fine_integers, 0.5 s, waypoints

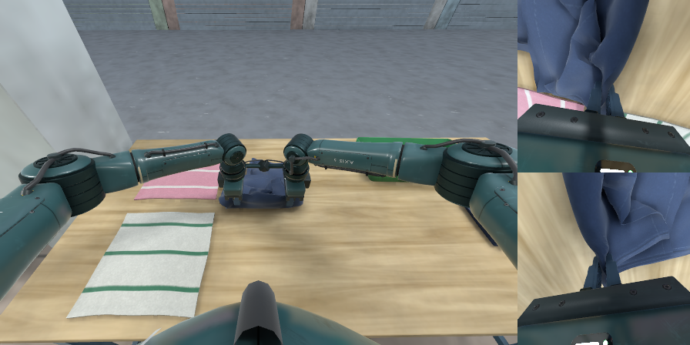R 537 -97 847, 9 1 -100, 100 -1 9, 9. L 541 67 847, 10 0 -99, -99 1 -10, 10. Base. Head 0 42. Camera 113 0 1346, 74 0 -67, 0 -100 0
53714,-9736,84678,21855,21722,1068,950,54063,6677,84683,-21613,21815,-1119,957,0,0,0,-13,7340

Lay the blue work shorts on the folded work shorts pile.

54548,-9878,91002,21721,21618,1025,537,54878,6844,91002,-21552,21718,-1149,457,-16,-17,3,-13,7347
